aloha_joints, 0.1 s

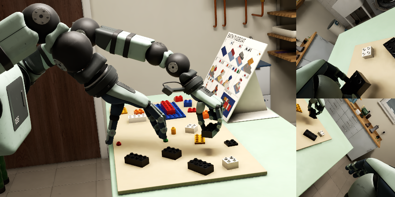R joints 158 69 53 103 77 -15 -68, 464 -372 214, 0 0 -100, 98 21 0, 81, tips 13 -10 103, 18 89 104, 3 89 105, -11 90 102. L joints 123 -16 5 58 -13 -26 -2, 665 -19 87, 0 0 -100, -87 50 0, 17, tips 12 -18 105, 12 -57 105, 6 -37 58, -8 -35 52. Torso joints 605. Base. Camera 496 -1109 490, 0 96 -27, 100 -2 -8
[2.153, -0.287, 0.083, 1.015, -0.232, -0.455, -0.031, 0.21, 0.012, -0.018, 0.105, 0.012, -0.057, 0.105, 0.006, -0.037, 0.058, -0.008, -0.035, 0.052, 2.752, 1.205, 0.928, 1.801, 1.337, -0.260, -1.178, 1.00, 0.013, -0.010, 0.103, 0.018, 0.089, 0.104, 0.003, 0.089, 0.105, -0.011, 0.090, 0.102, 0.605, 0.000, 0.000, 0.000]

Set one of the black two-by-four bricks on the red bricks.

[2.212, -0.176, 0.091, 1.135, -0.300, -0.435, -0.192, 0.01, 0.013, -0.034, 0.101, 0.014, -0.043, 0.101, 0.006, -0.037, 0.055, -0.008, -0.035, 0.051, 2.753, 1.202, 0.929, 1.799, 1.338, -0.262, -1.177, 1.00, 0.013, -0.010, 0.103, 0.018, 0.089, 0.104, 0.003, 0.089, 0.105, -0.011, 0.090, 0.102, 0.604, 0.000, 0.000, 0.000]
